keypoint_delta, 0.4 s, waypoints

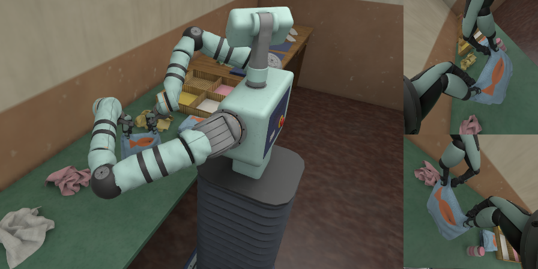R -178 691 938, 0 100 0, -66 0 75, 2, tips 12 36 105, 19 49 106, 3 52 105. L -275 690 911, -1 100 0, -15 0 -99, 2, tips 16 -30 104, 18 -45 106, 3 -43 104. Base. Camera 1016, 1 60 80, 100 -2 0

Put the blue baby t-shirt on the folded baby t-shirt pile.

R500500498498499504504499497t505533483i497478489m501490496 L500500498501499505499499496t500471485i498524488m501507496 B505490475
